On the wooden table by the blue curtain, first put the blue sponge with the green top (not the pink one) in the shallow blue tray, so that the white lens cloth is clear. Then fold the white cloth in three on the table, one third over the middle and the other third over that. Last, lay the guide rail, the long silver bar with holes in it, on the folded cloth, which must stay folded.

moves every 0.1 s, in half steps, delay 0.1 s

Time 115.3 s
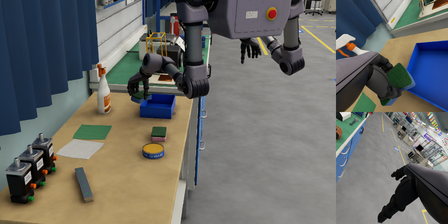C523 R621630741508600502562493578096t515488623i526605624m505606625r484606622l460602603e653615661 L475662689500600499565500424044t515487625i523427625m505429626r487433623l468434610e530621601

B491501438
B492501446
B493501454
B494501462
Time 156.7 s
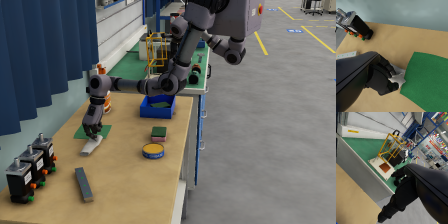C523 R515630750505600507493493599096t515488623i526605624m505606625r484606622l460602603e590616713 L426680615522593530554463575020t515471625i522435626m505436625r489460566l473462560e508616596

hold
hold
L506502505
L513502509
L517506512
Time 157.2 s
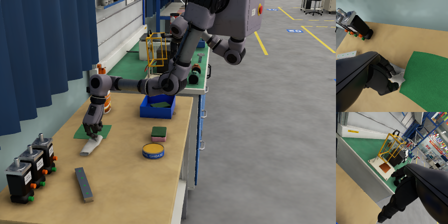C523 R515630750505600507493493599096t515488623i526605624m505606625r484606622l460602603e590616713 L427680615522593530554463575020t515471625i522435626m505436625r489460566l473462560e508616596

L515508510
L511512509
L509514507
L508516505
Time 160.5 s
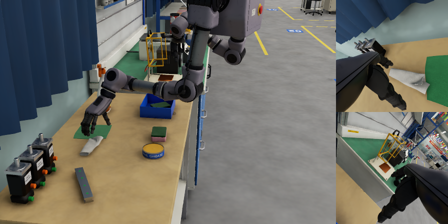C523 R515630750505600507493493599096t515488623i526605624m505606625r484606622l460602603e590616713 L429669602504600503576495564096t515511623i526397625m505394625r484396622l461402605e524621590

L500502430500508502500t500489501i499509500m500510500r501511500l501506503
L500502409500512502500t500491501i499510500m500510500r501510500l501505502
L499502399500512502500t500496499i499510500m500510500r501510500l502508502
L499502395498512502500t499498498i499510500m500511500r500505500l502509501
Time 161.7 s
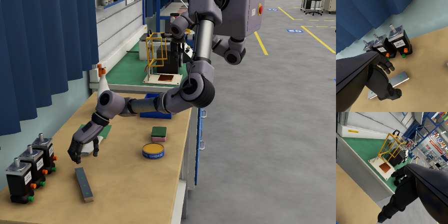C523 R515630750505600507493493599096t515488623i526605624m505606625r484606622l460602603e590615713 L429671543501600501590499543055t515488625i524418626m505419626r486418622l465418609e526603530

L502526430500510502500t500500499
L502524444498508502500t500501500
L502516466
L501508486
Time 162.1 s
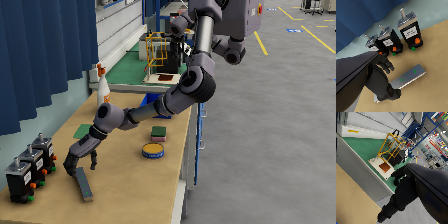C523 R515630750505600507493493599096t515488623i526605624m505606625r484606622l460602603e590615713 L429676529500600500593500537055t515488624i524418626m505418625r486418622l465418609e525595522

hold
hold
L500514502
L500530502
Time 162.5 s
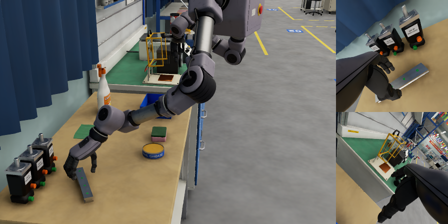C523 R515630750505600507493493599096t515488623i526605624m505606625r484606622l460602603e590616713 L429677528500600500593500537056t515489624i524418626m505418625r486418622l465418609e525595521

L500538502
L500536500
L498532498
L500528500
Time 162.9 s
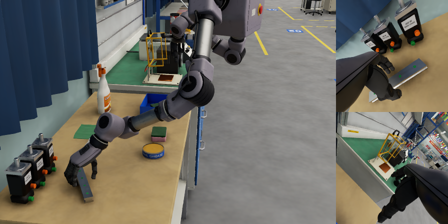C523 R515630750505600507493493599096t515488623i526605624m505606625r484606622l460602603e590616713 L429685528500600500593500537056t515489624i524418626m505418625r486418622l465418609e525601528

L500516500
L500506500
hold
hold
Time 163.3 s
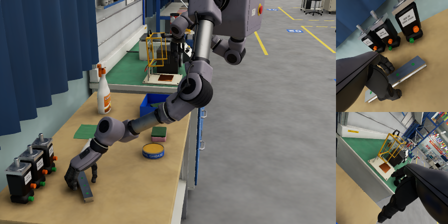C523 R515630750505600507493493599096t515488623i526605624m505606625r484606622l460602603e590616713 L429687528500600500593500537056t515489624i524418626m505418625r486418622l465418609e525603530

Lt500498500i500502500m500502500r500502500l501502500
Lt500495500i500505500m500505500r500505500l501505500
Lt500495500m500505500l501505500
Lt500495500i500505500m500505500r500505500l501505500
Lt500496500i499506500m500505500r500505500l501505500
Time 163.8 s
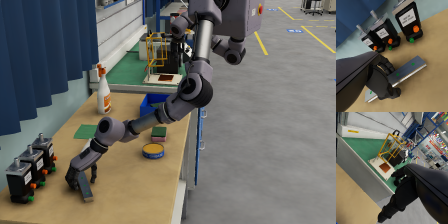C523 R515630750505600507493493599096t515488623i526605624m505606625r484606622l460602603e590616713 L429687528500600500593500537045t515484624i523423626m505424625r487423622l466423609e525603530

Lt500496500i499506500m500505500r500505500l501505500
Lt500496500i499506500m500505500r500505500l501505500
Lt500496500i499506500m500505500r500505500l501505500
Lt500496500i499506500m500505500r500505500l501505500
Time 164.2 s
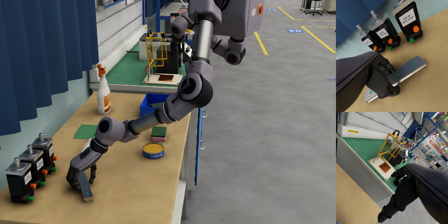C523 R515630750505600507493493599096t515488623i526605624m505606625r484606622l460602603e590616713 L429687528500600500593500537035t515480624i523430626m505429626r487429622l467429609e525603530

Lt500496500i500502500m500505500r500505500l501505500
Lt500495500m500506500r500505500l501505500
Lt500495500m500503500r500505500l501505500
Lt500493499i500506499m500502499r500501499l501505500
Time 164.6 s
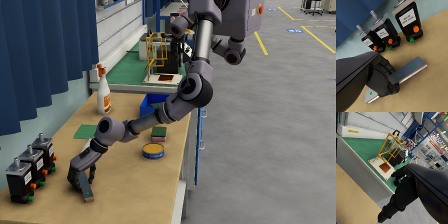C523 R515630750505600507493493599096t515488623i526605624m505606625r484606622l460602603e590616713 L429687528500600500593500537028t515476625i522433626m505434626r488434622l468436609e525603530

Lt502481494i499512496m500505497r500504499
Lt503469488i499517494m500509496r500505498
Lt503467487i499518494m500510496
Li498518494m500510496l500501500
hold
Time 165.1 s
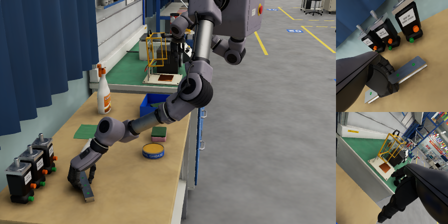C523 R515630750505600507493493599096t515488623i526605624m505606625r484606622l460602603e590616713 L429687528500600500593500537024t515474624i522435625m505434625r488434622l469440609e525603530

hold
Ll500502500
hold
L500494500
L500474500
L498450502
L495432512
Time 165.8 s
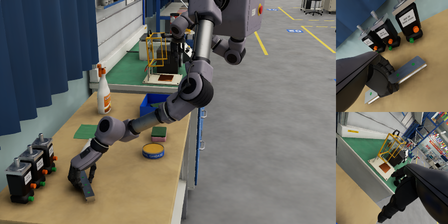C523 R515630750505600507493493599096t515488623i526605624m505606625r484606622l460602603e590616713 L429684528500600500593500537024t515474624i522435625m505434625r488434622l469440610e525599526

L497430528500504500500
L498446558500512500500
L495466586500520500500
L495482606502524500500
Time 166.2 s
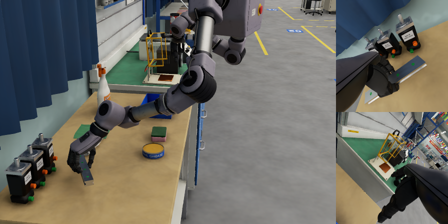C523 R515630750505600507493493599096t515488623i526605624m505606625r484606622l460602603e590615713 L429673534500600499594500533024t515474624i522435625m505434625r488434622l469440610e526595521

L494488610502524500500
L493494606500522498500
L490498610500524498500
L488500607500524500500
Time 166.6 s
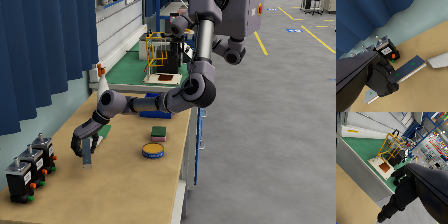C523 R515630750505600507493493599096t515488623i526605624m505606625r484606622l460602603e590616713 L427670559500600500599500515024t515474624i522435625m505434625r488434622l469440610e527608537

L487504601500522500500
L484508597500520500500
L481510599502520500500
L481510599502522500500
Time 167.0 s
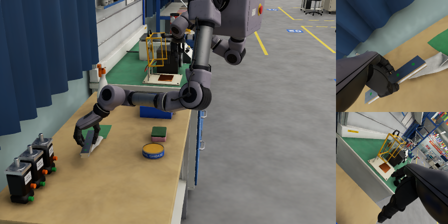C523 R515630750505600507493493599096t515488623i526605624m505606625r484606622l460602603e590616713 L425672580500600499600500499024t515474624i522435625m505434625r488434622l469440610e525617557

L482512591500520500500
L484508575500516500500
L490506557502512500500
L495502530
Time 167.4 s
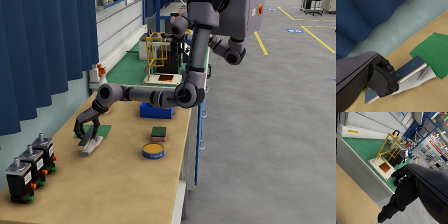C523 R515630750505600508493493599096t515488623i526605624m505606625r484606622l460602603e590616713 L421675598500600500599500486024t515474624i522435625m505434625r488434622l469440610e522620571

L499500508500502500500
hold
hold
L502514498500502500500
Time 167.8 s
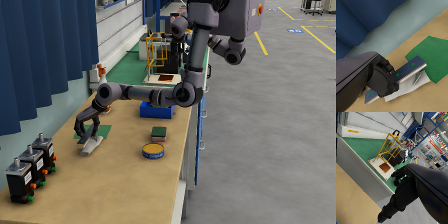C523 R515630750505600507493493599096t515488623i526605624m505606625r484606622l460602603e590616713 L421675601500600500599500484024t515474624i522435625m505434625r488435622l469440610e522620572

L506528499500504500500
L506532499500504500500
L502524500
L498520500
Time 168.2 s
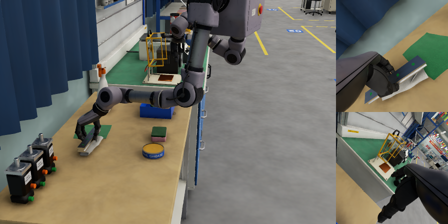C523 R515630750505600507493493599096t515488623i526605624m505606625r484606622l460602603e590616713 L422681600500600500598500482024t515474624i522435625m505434625r488435622l469440610e522620573

L498520500
L500520500
L500516500
L500510500
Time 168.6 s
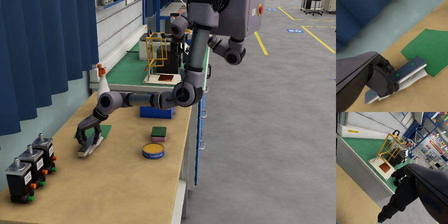C523 R515630750505600507493493599096t515488623i526605624m505606625r484606622l460602603e590616713 L422685600500600500598500482024t515474624i522435625m505434625r488435622l469440610e522620573

hold
hold
Lt504468488m500510497l499501499
L500500500t503475492i499514496m500507498r500504499l499501500
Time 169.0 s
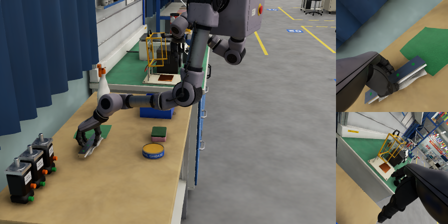C523 R515630750505600507493493599096t515488623i526605624m505606625r484606622l460602603e590616713 L422686600500600500598500482024t515474624i522435625m505434625r488435622l469440610e522620574

L500502500t501491498i500505499m500502499r500501500
L498502500t499500500i500499500m500500499r500499500l500499500
Lt499501500m500499500
Li500499500m500499500r500499500l500498500
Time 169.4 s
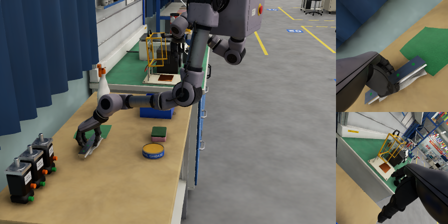C523 R515630750505600507493493599096t515488623i526605624m505606625r484606622l460602603e590615713 L422686600500600500598500482027t515476625i522433626m505434625r488434622l469440609e522620574

Lt500500499i500499500m500499500r500498500l500498500
Lt500502500i500497500m500497500r500496500l499496500
Lt500505500i501494500m500494500r499493500l498492500
Lt500509500i501492500m500491500r499491500l497488500
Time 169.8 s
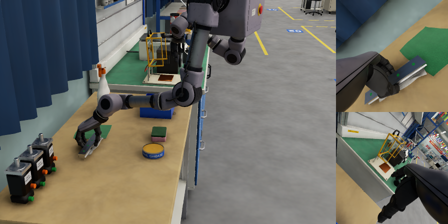C523 R515630750505600507493493599096t515488623i526605624m505606625r484606622l460602603e590616713 L422687600500600500598500482032t515478624i522431626m505431625r487431622l469437609e521620574

Li501492500m500491500r499492500l497486500
Lt500504500
Lm500498500
hold
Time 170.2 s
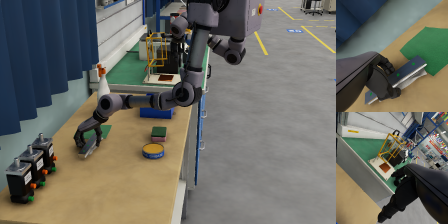C523 R515630750505600507493493599096t515488623i526605624m505606625r484606622l460602603e590616713 L422687600500600500598500482049t515485624i523422626m505422625r486422622l465421609e521620574

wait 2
L502480500
L502458500t500499500
L502446500
L506444499
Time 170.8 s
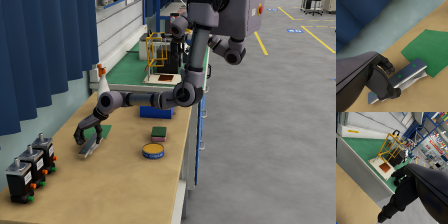C523 R515630750505600507493493599096t515488623i526605624m505606625r484606622l460602603e590615713 L422682600500600500598500482048t515485624i523422626m505422625r486422622l465421609e522620573

L520440498
L536438498
L554440500
L568440499
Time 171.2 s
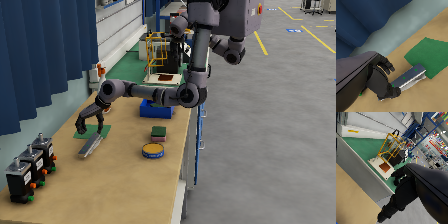C523 R515630750505600507493493599096t515488623i526605624m505606625r484606622l460602603e590615713 L427668600500600500598500482048t515484624i523422626m505422625r486422622l465421609e530620568

L575444498
L571446498
L555456498
L536472498
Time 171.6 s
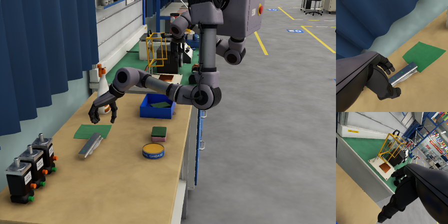C523 R515630750505600507493493599096t515488623i526605624m505606625r484606622l460602603e590615713 L441657600500600500598500482048t515484624i523422626m505422625r486422622l465421609e540619565

L518486500
hold
L500500500
L500500500
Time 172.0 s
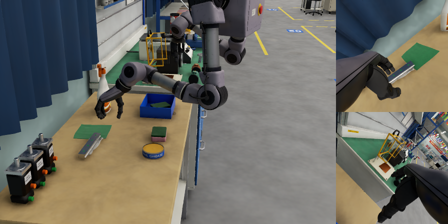C523 R515630750505600507493493599096t515488623i526605624m505606625r484606622l460602603e590615713 L446654600500600500598500482048t515484624i523422626m505422625r486422622l465421609e544619565

hold
hold
hold
hold
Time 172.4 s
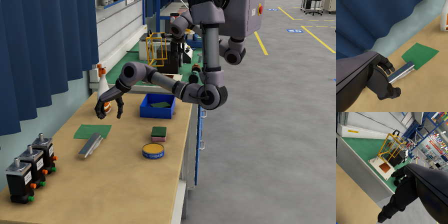C523 R515630750505600507493493599096t515488623i526605624m505606625r484606622l460602603e590616713 L446654600500600500598500482048t515484624i523422626m505422625r486422622l465421609e544619565

hold
hold
hold
hold
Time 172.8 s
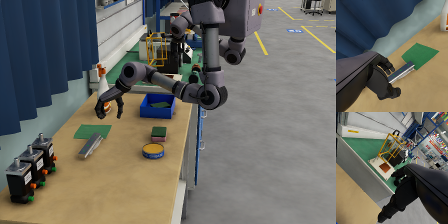C523 R515630750505600507493493599096t515488623i526605624m505606625r484606622l460602603e590616713 L446654600500600500598500482048t515484624i523422626m505422625r486422622l465421609e544619565

done
